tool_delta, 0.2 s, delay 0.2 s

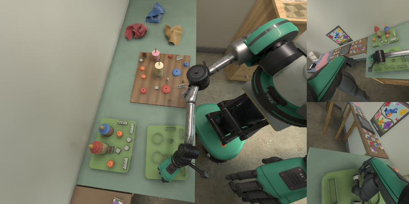R 49 767 -53, -3 100 1, -69 -1 -72, 5, tips 19 32 107, 18 59 108, 6 45 62, -10 43 56, -22 42 51. L 248 435 -27, 0 100 0, 92 0 39, 96, tips 15 12 123, 21 -106 124, 4 -106 125, -13 -107 122, -28 -104 102. Base. Camera 797, -3 92 39, 100 3 0

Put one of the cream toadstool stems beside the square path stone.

R500501502500500500495t500504498i501495497m500500500r500500500l501500500 L500499500 B500500500
